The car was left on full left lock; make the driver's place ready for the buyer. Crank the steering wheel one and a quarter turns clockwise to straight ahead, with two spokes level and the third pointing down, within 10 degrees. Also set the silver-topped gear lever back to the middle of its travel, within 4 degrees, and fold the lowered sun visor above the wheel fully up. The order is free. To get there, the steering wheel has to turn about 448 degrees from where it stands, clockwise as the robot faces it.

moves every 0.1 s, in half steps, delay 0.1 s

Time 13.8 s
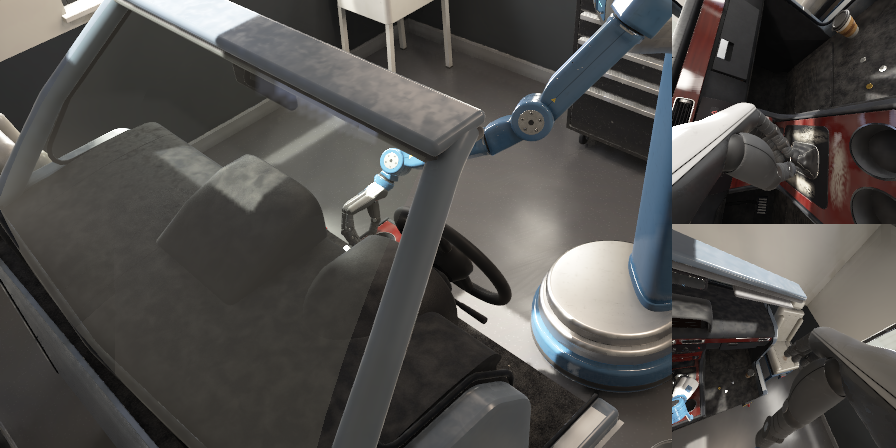C541 R480686758500600500400500506137t521485675i530648677m506649678r482650673l460647646e569676839 L458901681497587450600500494008t521448677i530419678m506419678r482417673l461415655e591804683

hold
L503494503
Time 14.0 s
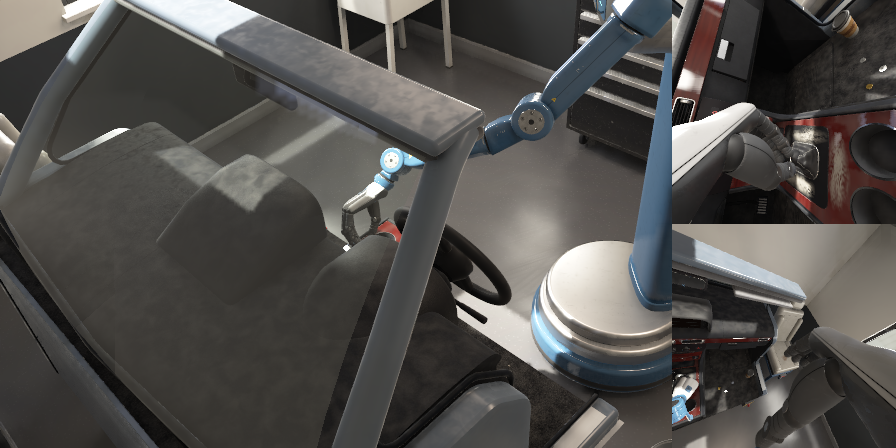C541 R480686759500600500400500506137t521485675i530648677m506649678r482650673l460647646e569676839 L458901681497587450600500494008t521448677i530419678m506419678r482418673l461415655e591804684

hold
L506494502
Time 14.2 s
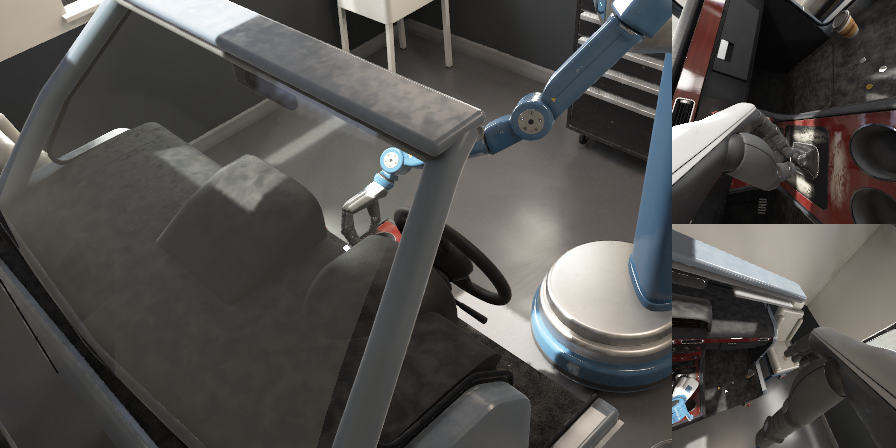C541 R480686759500600500400500506137t521485675i530648677m506649678r482650673l460647646e569677839 L458901681497587450600500494008t521448677i530419678m506419678r482418672l461415655e591803684

hold
hold
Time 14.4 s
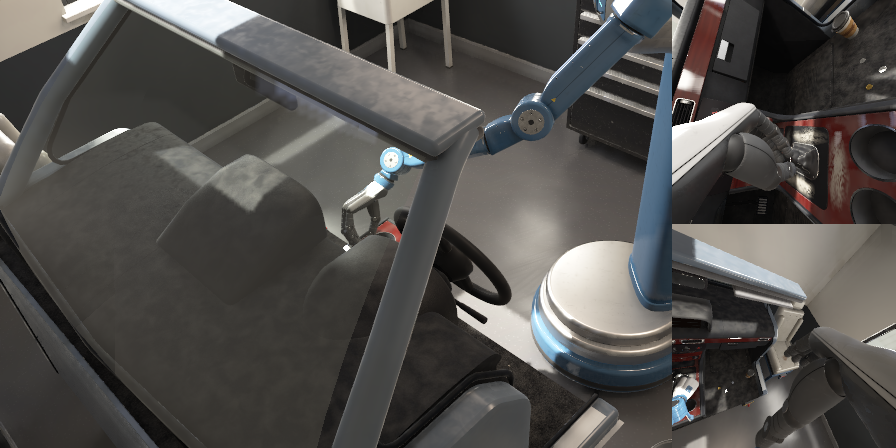C541 R480686759500600500400500506137t521485675i530648677m506649678r482650673l460647646e569677839 L458901682497587450600500494008t521448677i530419678m506419678r482418672l461415655e591804684

L512476509499496502500t500502500i500498500m500499500r500499500l500498500
L519454518500490504500t500505500i500495500m500495500r500495500l500495500
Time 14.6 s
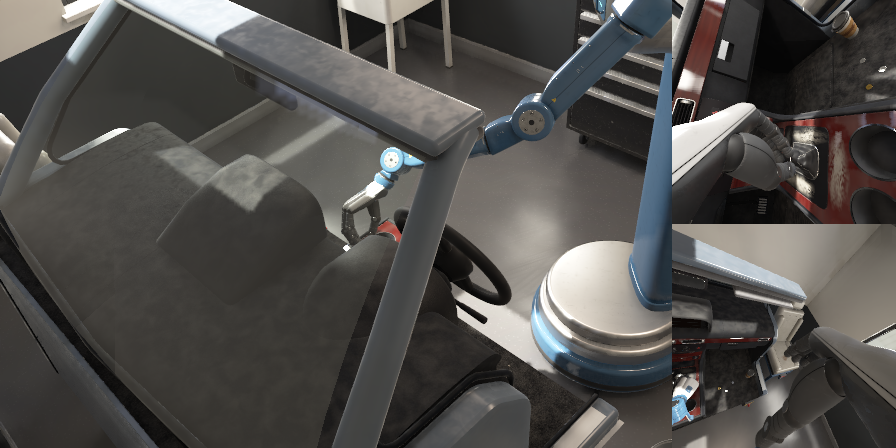C541 R480686759500600500400500506137t521485675i530648677m506649678r482650673l460647646e569676839 L458901682497587450600500494008t521448677i530419678m506419678r482418672l461415655e591804684

L533432521502480511500t500508500i500492500m500492500r500492500l500492500
L546418515502472518500t500510500i500490500m500490500r500490500l500490500
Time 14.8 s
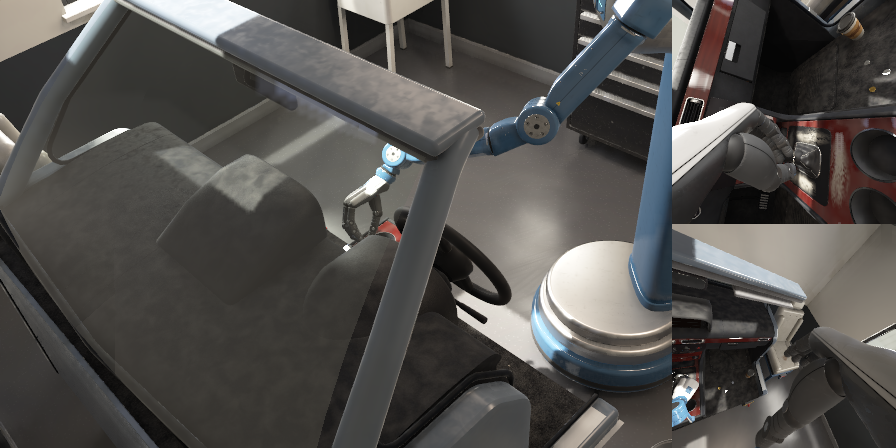C541 R480686759500600500400500506137t521485675i530648677m506649678r482650673l460647646e569676839 L460895684497587451600503499014t521451677i530416678m506416678r482415672l461412655e595807682

L560414505504462525500t500511500i500489500m500489500r500489500l500489500e557540496
L570414490504454529500t500512500i500489500m500489500r500489500l500489500e553534490
